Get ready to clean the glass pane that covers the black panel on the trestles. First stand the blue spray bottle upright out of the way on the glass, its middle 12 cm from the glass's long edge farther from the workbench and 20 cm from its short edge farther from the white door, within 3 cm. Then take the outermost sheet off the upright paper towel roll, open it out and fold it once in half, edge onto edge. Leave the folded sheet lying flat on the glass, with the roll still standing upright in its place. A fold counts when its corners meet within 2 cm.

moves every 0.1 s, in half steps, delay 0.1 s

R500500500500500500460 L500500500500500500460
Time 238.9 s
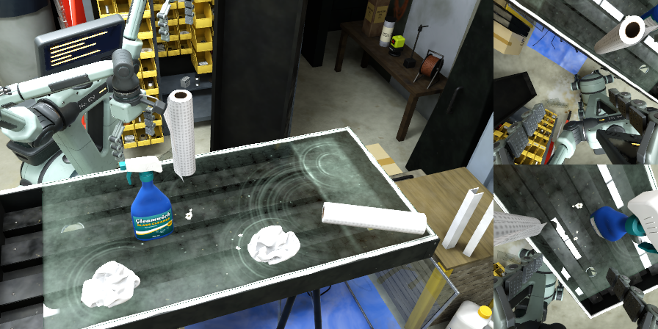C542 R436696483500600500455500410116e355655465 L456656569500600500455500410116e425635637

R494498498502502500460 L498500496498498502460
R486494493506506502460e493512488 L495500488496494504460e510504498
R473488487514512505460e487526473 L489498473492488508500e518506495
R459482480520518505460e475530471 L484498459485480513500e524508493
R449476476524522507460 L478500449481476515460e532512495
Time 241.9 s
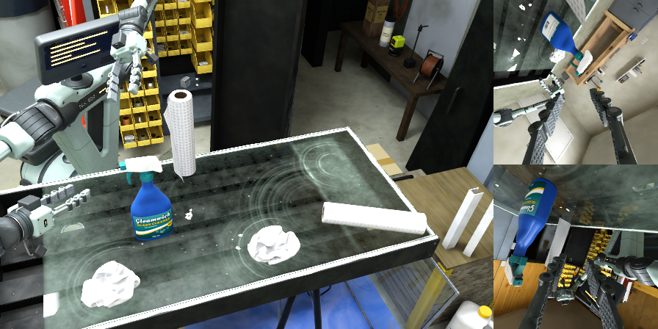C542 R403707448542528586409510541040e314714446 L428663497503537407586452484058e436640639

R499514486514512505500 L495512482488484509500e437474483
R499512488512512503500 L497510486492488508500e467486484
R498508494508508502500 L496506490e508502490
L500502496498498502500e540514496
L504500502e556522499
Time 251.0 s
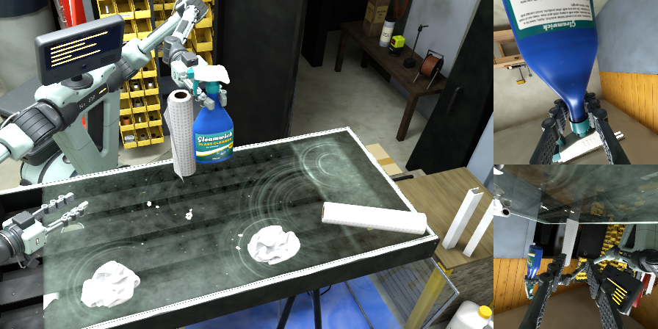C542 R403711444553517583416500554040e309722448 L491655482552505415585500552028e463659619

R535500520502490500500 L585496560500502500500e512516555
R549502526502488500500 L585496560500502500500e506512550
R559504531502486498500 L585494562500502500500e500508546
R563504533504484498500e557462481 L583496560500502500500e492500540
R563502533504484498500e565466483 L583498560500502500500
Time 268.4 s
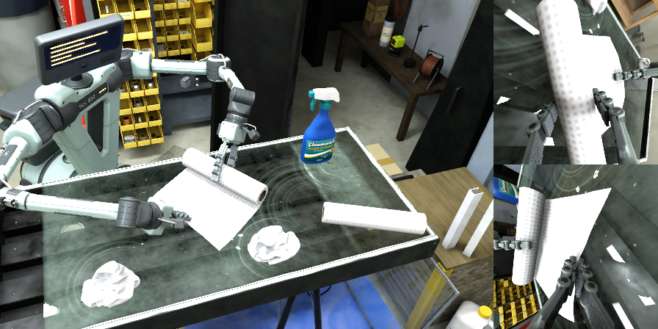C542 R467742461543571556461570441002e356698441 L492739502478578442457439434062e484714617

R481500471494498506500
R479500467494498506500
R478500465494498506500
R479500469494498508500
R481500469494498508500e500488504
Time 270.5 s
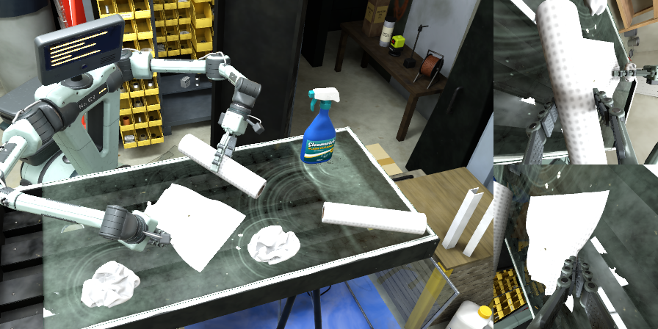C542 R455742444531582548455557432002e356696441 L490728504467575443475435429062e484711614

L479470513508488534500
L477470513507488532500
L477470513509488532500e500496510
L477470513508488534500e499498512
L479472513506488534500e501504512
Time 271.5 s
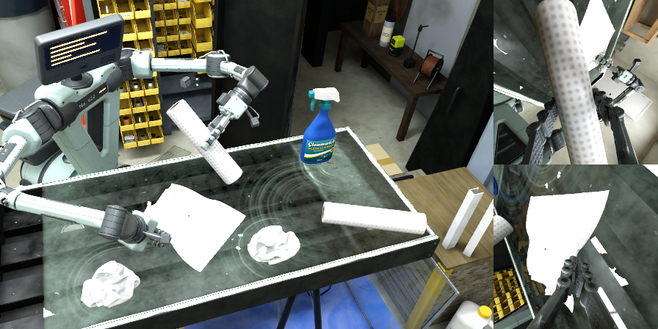C542 R455742444531582548455557432002e356696441 L477713511439553441532449420062e484712620

L473484517508488534500
L473486517508488534500
L473486517506488534500
L473490515507488532500
L473492515509488532500
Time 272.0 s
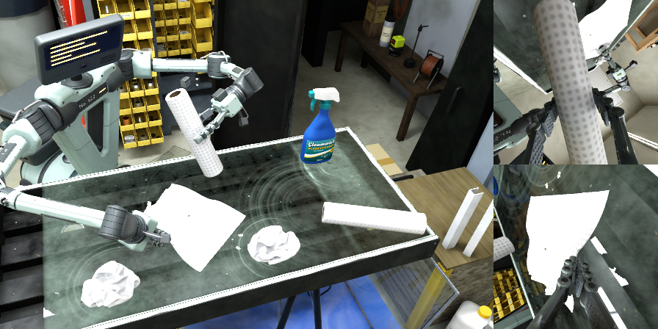C542 R455742444531582548455557432002e356696441 L470709515432536437556470423062e484718628

L475498515508490534500e494516540
L477504515506490534500e494518538
L481512511507490528500e492526534
L486514507505492522500
L492514506503496514500
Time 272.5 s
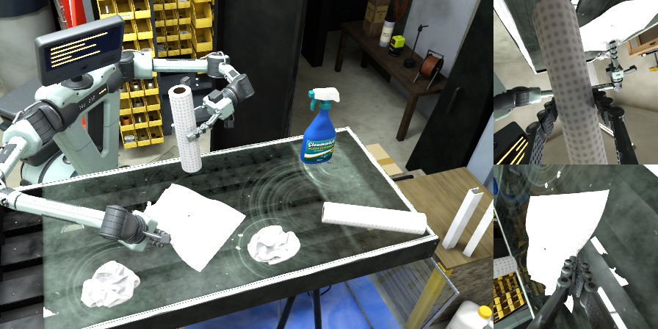C542 R455743444531582548455557432002e356696441 L463709519430520431569494428062e483724638

L496518504502498506500
L498514502
L500510500500500500500
hold
L500502500500500500530
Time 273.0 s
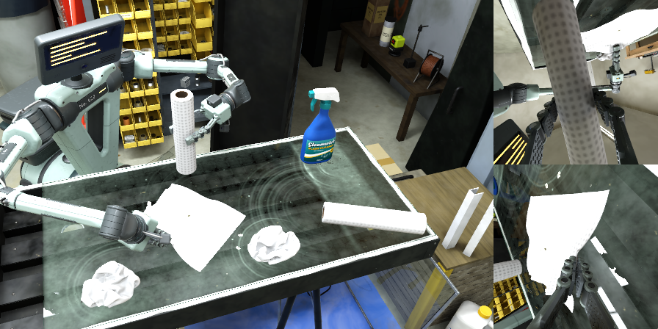C542 R455742444531582548455557432002e356696441 L462713520431516430571500430062e482727641

hold
hold
hold
hold
hold
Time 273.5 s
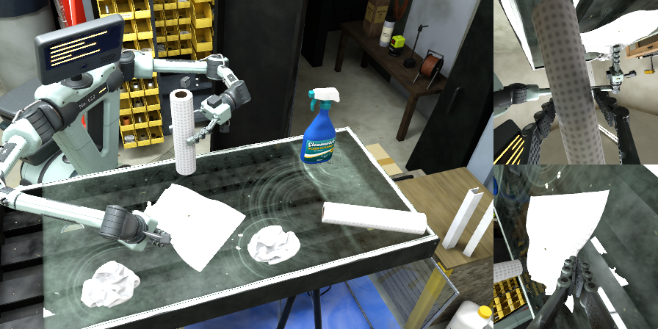C542 R456742444531582548455557432002e356696441 L462713520431516430571500430070e482727641

hold
hold
hold
L506498506
L515496515
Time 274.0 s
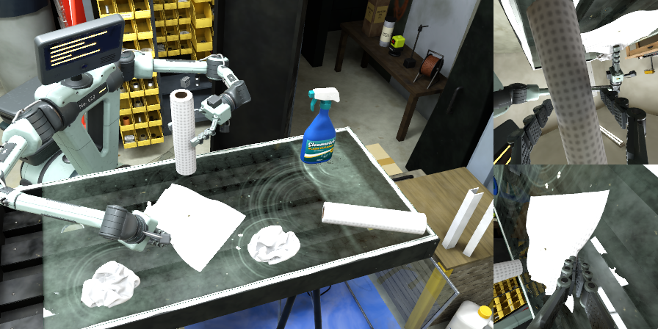C542 R456742444531582548455557432002e356696441 L462713520431516430571500430092e482727641

L527494527
L536492538
L540490542
L540490540
L531492529
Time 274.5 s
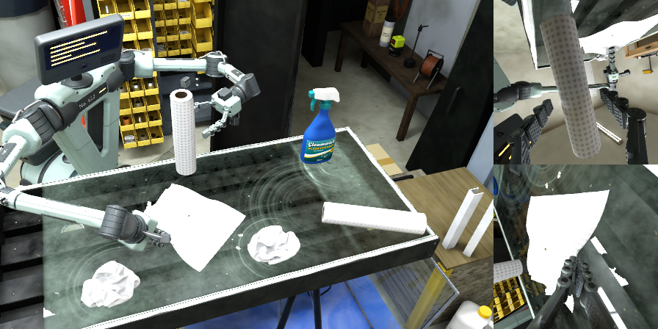C542 R455742444531582548455557432002e356696441 L471711529431516430571500430092e480727646

L517494519
L508498508
hold
hold
hold
L506502496498502496460
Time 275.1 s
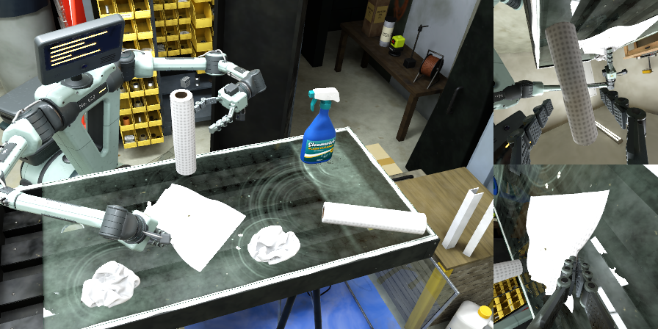C542 R456742444531582548455557432002e356696441 L475710532431516430571500430092e480726648

L512504491494504492460
L523508481491506486460e509494468
L533512475487510479500
L539514472483512475460
L541514470481512473460
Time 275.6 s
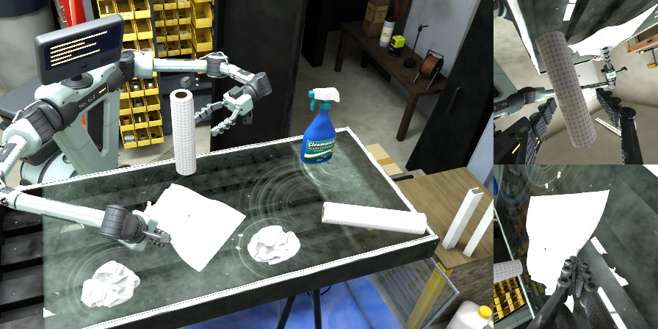C542 R455742444531582548455557432002e356696441 L480712529429519432567488427073e482726640

L541514470481512471460
L540516468483512471460
L530518467483512473469
L518520465481510473500
L506520462481510471500
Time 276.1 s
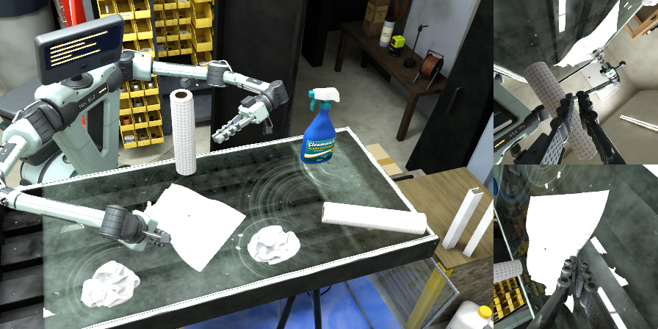C542 R456742444531582548455557432002e356696441 L490716520426526437550459424002e484724622

L498522462481512471500
L494522462483512473500
L494524462483512473500
L494522462481512471500
L494522462481512471500
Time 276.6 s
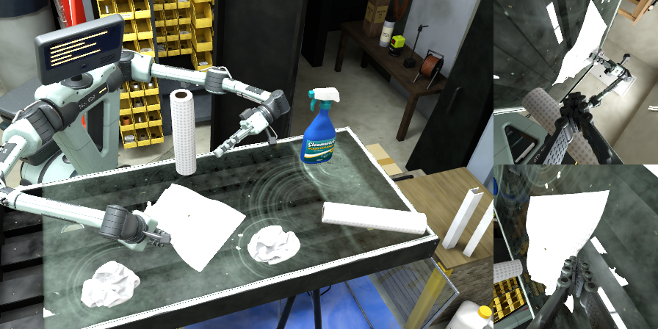C542 R456742444531582548455557432002e356696441 L490722510427534441528436429000e483724610

L494522462483510473500
L494524462483512473500
L494524462481512473500
L494522462481512473500
L494524464483512473500
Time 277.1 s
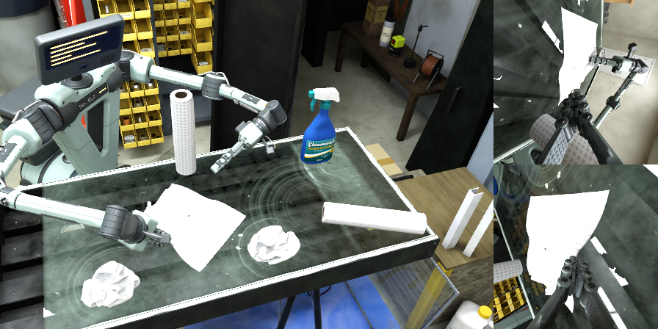C542 R456742444531582548455557432002e356696441 L488728500430542443503421438000e481723601

L490526463483510473500
L485530467483510473500
L483534473483510475500e500508496
L483536477485510477500
L483534481487508481500
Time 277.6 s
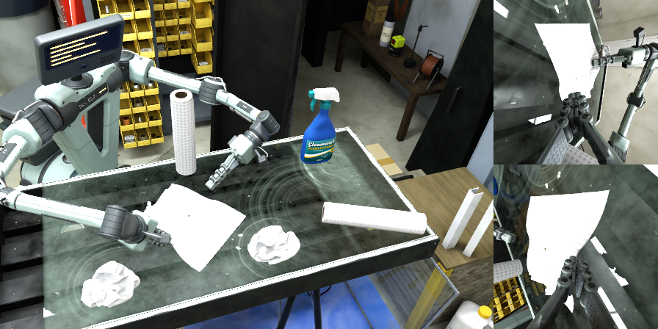C542 R455742444531582548455557432002e356696441 L485737490435550442474415455000e480725596

L487526485491506486500
L492518492494504490500
hold
hold
L502500500
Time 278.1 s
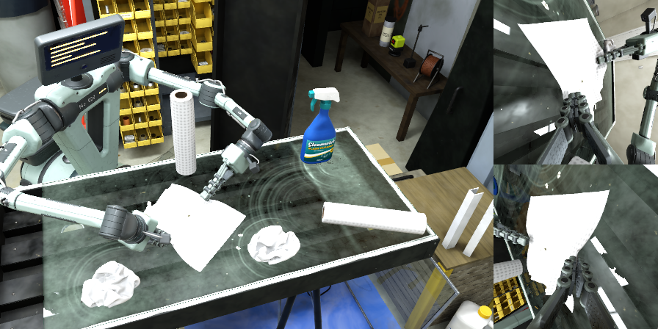C542 R455742444531582548455557432002e356696441 L482743487438553442461415463000e479728596

hold
hold
L498502498
L496504496
L496508496
L498510496
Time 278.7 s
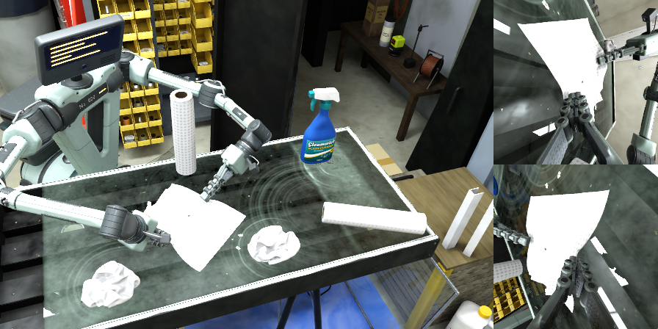C542 R456742444531582548455557432002e356696441 L481743486438553442462415463000e479728595

L500510498
L500510500
L500510500
L500512500
L500500500500500500500
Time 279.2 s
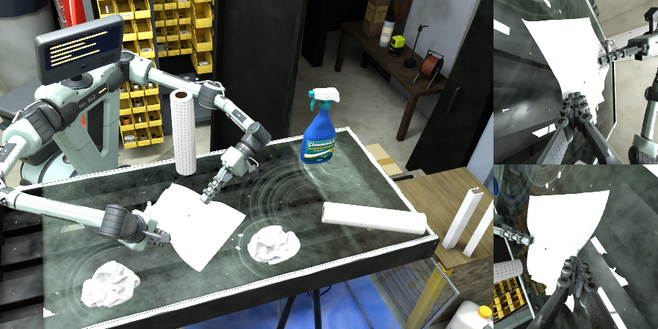C542 R455742444531582548455557432002e356696441 L481745486438553441462415464000e479729595

hold
hold
hold
hold
hold
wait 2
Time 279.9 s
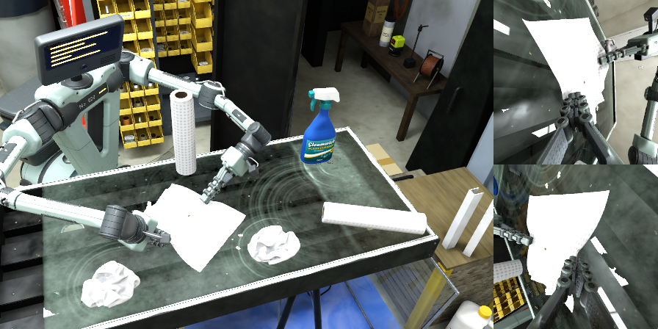C542 R455742444531582548455557432002e356696441 L481745486438553441462415464000e479729595

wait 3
L500502500
R500498500 L500504500
R502492504496498504500
R504484508490498506500
R507470514481496511500
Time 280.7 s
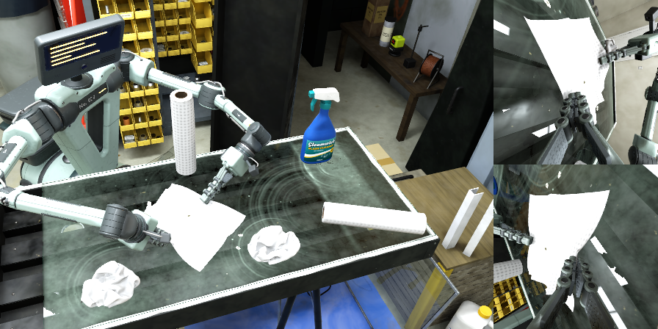C542 R456742444530583547455556431002e356696441 L481745486439553441462415464000e479729595

R509460518475494517500
R515452523471494519500
R517450527471496517500
R519450531473498515500e544442534
R520452535475500515500
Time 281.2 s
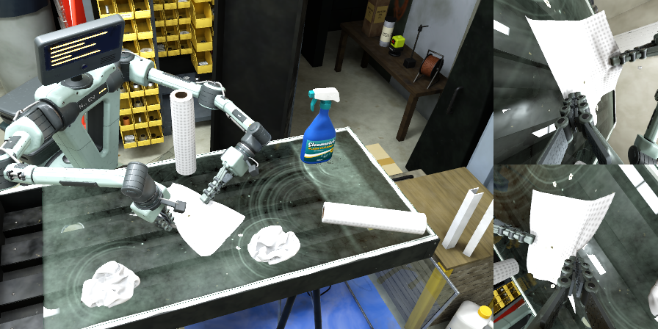C542 R458732449518594530452535420002e365684447 L481745486438552441462415464000e479729595

R522454539475500515500
R524458539477500513500
R526462543479500513500
R528466547479500511500
R530472549481498511500
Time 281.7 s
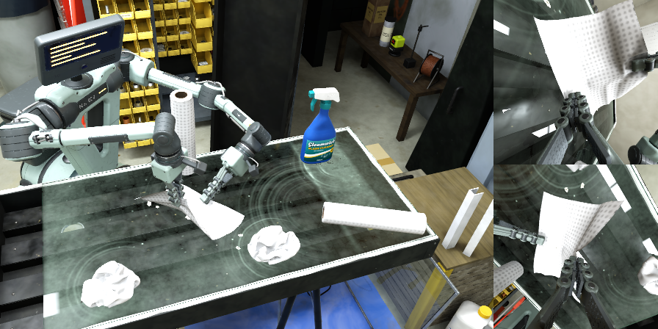C542 R465718460503600506449507414002e379671458 L481745486438552441462415464000e479729595

R530478551483500511500e552470554
R532488553484500509500e551474556
R532494553484500507500
R530504549484500507500
R526514543486500507500
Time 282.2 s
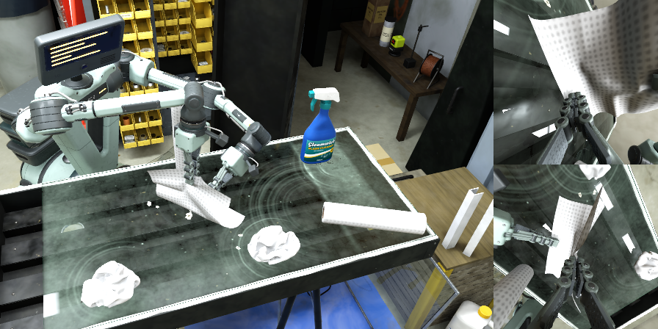C542 R473713474494599489450488415002e393664472 L481745486438552441462415464000e479729595

R519530529490500506500
R509546512494500504500
R500558500
R496562494498500502500e501512486
R494562490498500502500e501512486
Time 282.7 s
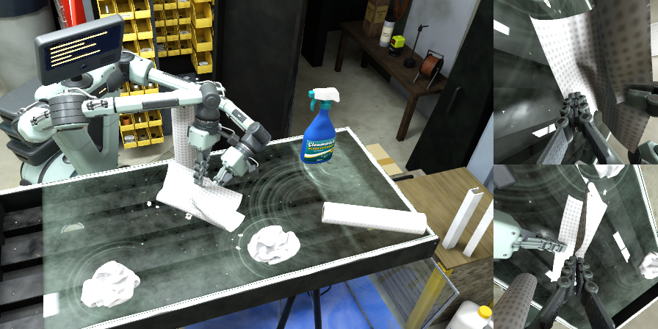C542 R477722481489597481450478416002e400666477 L481745486438552441462415464000e479729595

R494558490e501514486
R494544492
R496528496498500500500
R498514498
R500504498
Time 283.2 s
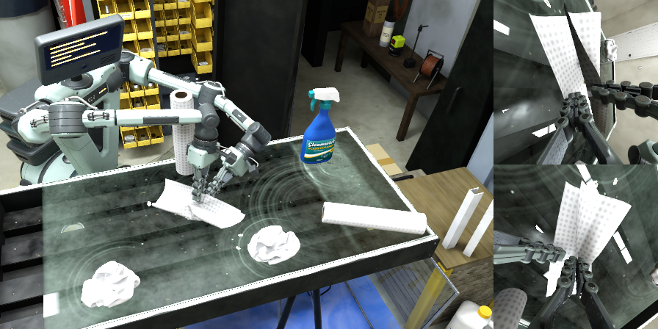C542 R476736479488597479451476416002e400669474 L481745486438552441462415464000e479729595

hold
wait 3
L502502500
L502500502
L504498508
L507494514
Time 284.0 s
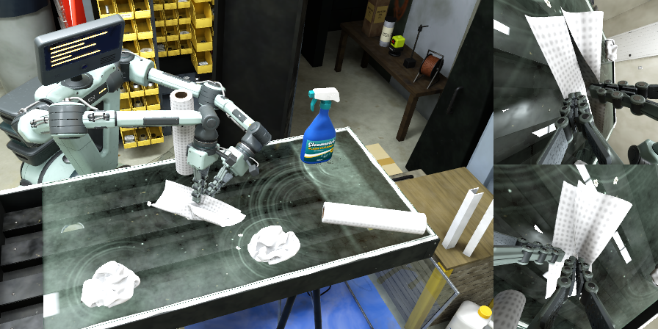C542 R476736479488597479451476417002e400669474 L481745486438553441462415464000e479729595

R502502502 L513490523
R502504504 L517488533
R504506506500500502500 L518490541
R506510508 L518492545
R508512510498500502500 L516492543
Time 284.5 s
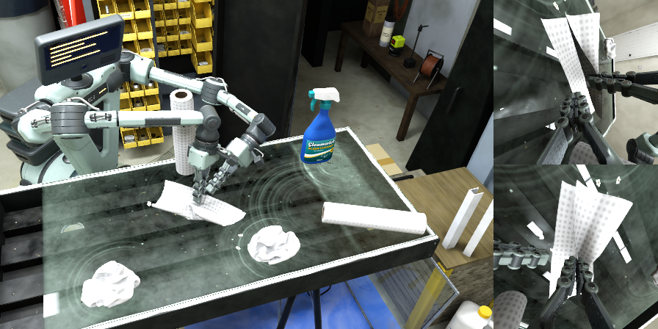C542 R476737479487597479451475417002e401670474 L485742494439553441462415464000e481729601

R507512512 L514490541
R505512512498500500500 L511492533
R506514510498500500500 L507494520
R504516508
R504516506498500502500
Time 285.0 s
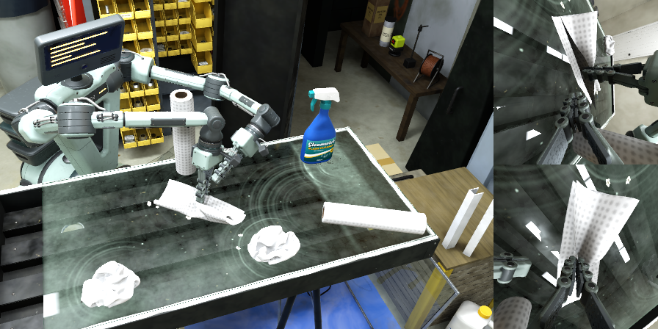C542 R478741483486596477451474417002e404671476 L488740503439553441462415464000e482729609

R502510502
R500506500
R500502500
hold
hold
hold
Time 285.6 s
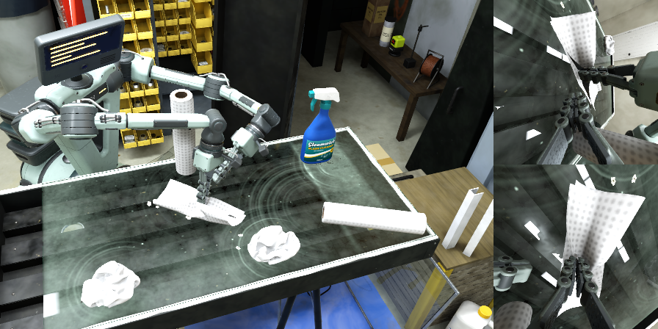C542 R479743483486596477451473417002e406672477 L488740503438553441462415464000e482729609

hold
hold
R500498500498500500518
R500496500
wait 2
R502498502502500500500
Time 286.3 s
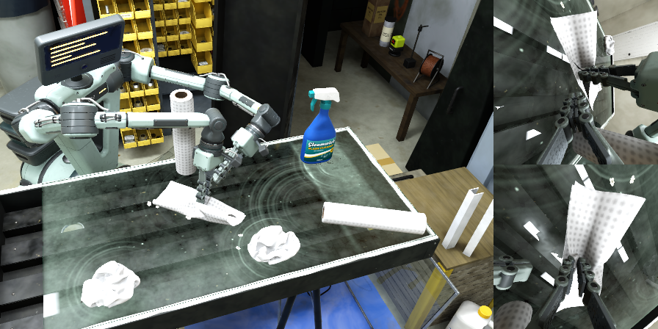C542 R478742483486596476451472417013e406672477 L488740503438553441462415464000e482729609

R502496504
R504492508502500498500
R506486510504500498500
R508478510506500496500
R508474510508500494500
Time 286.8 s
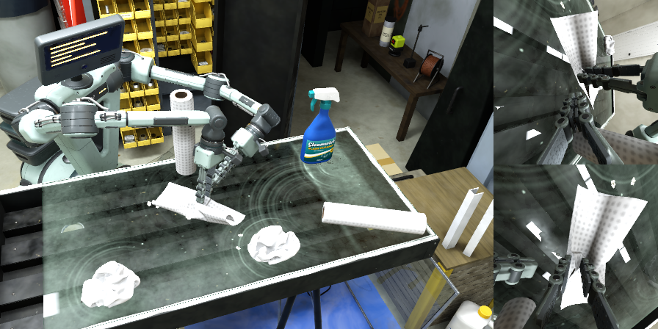C542 R479740485486597478451474417020e406671477 L488740503438553441462415464000e482729609

R504468506512500493500
R500464502514500493500
R496462496514500493500
R494462490512500493500e473488483
R493464486510500492500
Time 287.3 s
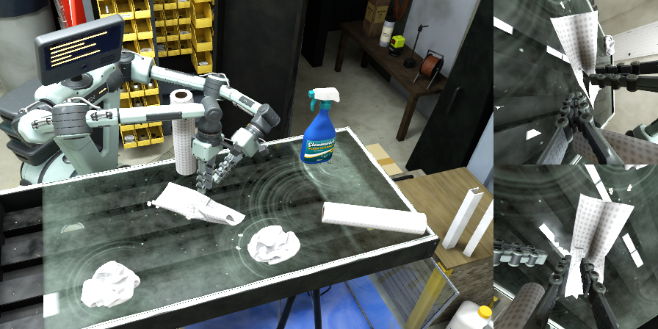C542 R480731486493599489450487415020e401670474 L488740503438553441462415464000e482729609

R493470486510500494500
R494480490508500496500
R496488492504500498500
R498494498 L500500502
hold
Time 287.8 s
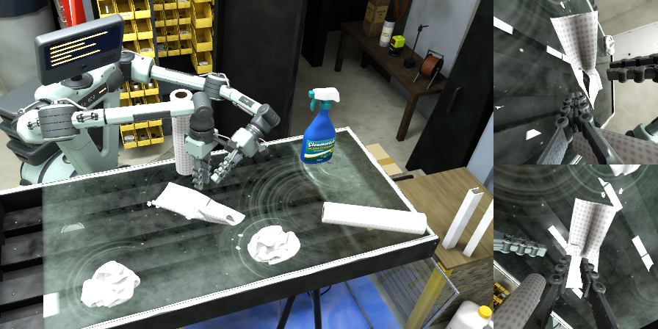C542 R478725483498600497449496414020e396668470 L488740503438553441462415464000e482729609

R500500500
hold
R500500498500500500480
R504500496
R510502492502500498500 L500500498
R519504487 L498494490
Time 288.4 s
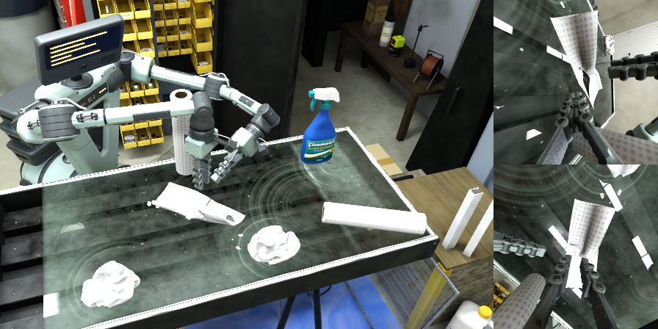C542 R479724482498600497449496414017e396668470 L488740503438553441462415464000e482729609

R525506481504500498500 L497486480
R529508479504500498500 L494476466
R531508477504500498500 L490472453502500500500
R533508477504500496500 L480476445
R531508477 L473484443
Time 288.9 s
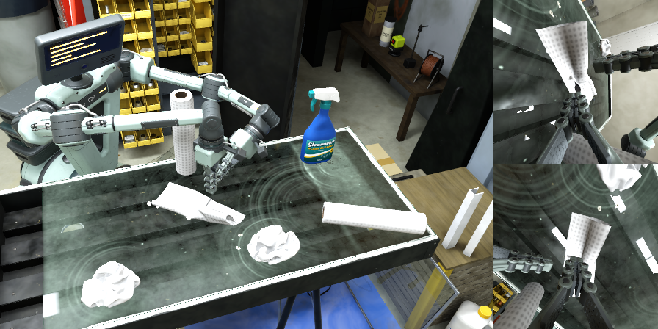C542 R486726477499600501449500414000e401673472 L487735495438553442462415463000e481725602

R527514479502500498500 L470498449
R521520483502500498500 L472510457
R510526490 L481524471
R504528494 L491532488
R500524496e494502494 L500532500
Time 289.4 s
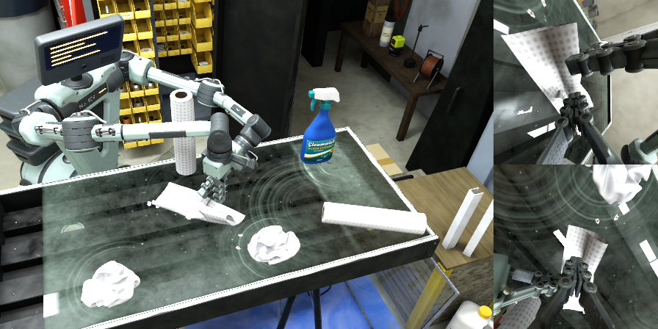C542 R492730473501600503449503414000e407678473 L480736484438553442462415463000e478724592

R500516498e492498498 L504530506
R500506500500500498500 L504524508
L504520508
R498500496 L504514506
R496502492 L504508504
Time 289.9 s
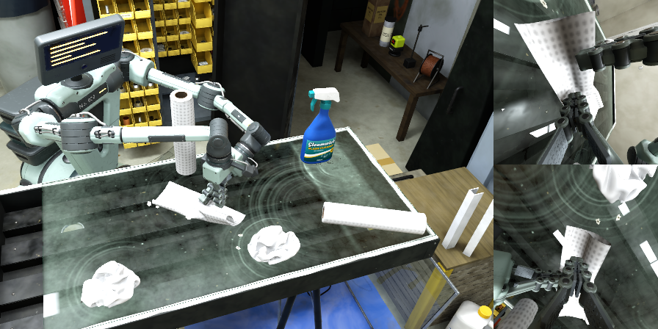C542 R492734472502600503449503414000e406678472 L480744485438553442462415463000e479729594

R491504486 L502504502
R487508479
R487510475
R487512475
R487514477
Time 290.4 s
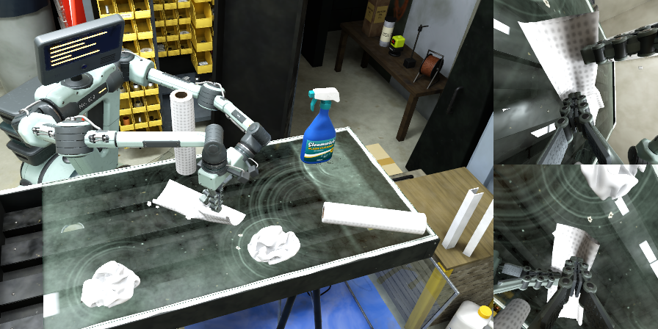C542 R489736467502600503449503414000e403679469 L481745485438553442462415463000e479729594

R487516477
R489520479
R489522481
R491522484
R493520486
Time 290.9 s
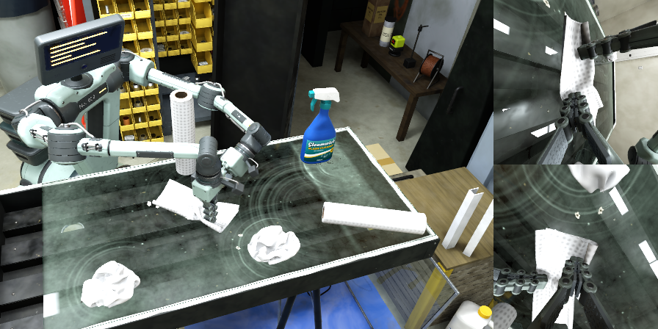C542 R485741462502600503449503414000e400681464 L481745485438553442462415463000e479729594

R494516490
R496512494
hold
hold
hold
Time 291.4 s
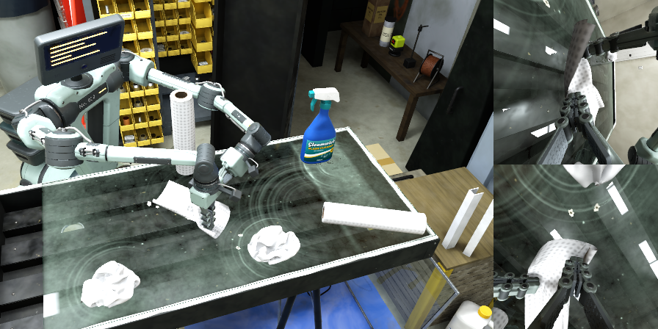C542 R484744460502600503449503414000e398683462 L481745485438553442462415463000e479729594

hold
hold
hold
R504498506496500502513
R507498512494500504526
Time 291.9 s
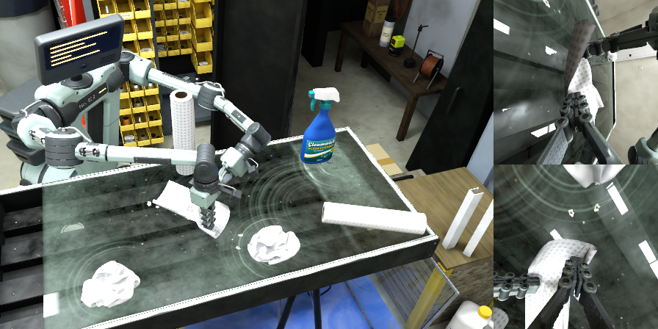C542 R484744460502600503449503414000e398683462 L481745485438553442462415463000e479729594

R509498514
R509500514498500502539
R507500512
R509500514500500500540
R509502514500500500534
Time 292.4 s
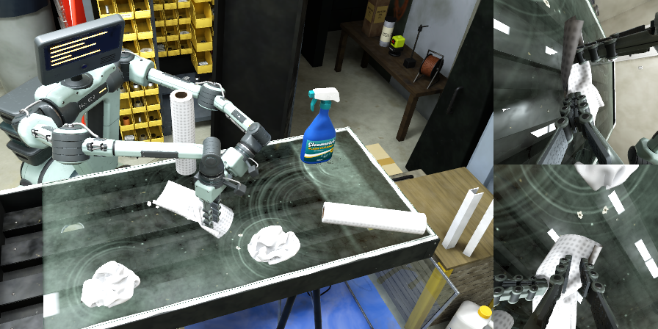C542 R487743464500600499449499414024e402682466 L481745485438553442462415463000e479729594

R509502514500500500535
R507502512
R507502512e506494510
R506502508
R502502504
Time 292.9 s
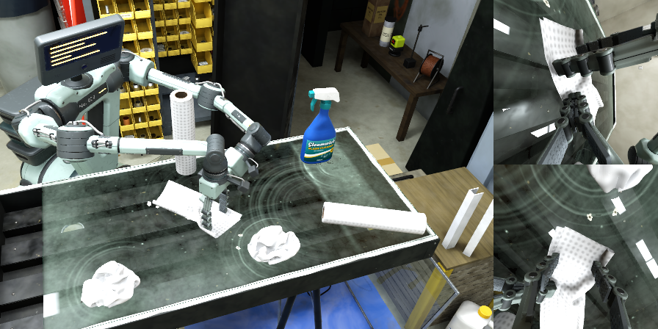C542 R489744467500600500449499414066e404682468 L481745485438553442462415463000e479729594

hold
R500502498
hold
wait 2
R500502500
R500506500
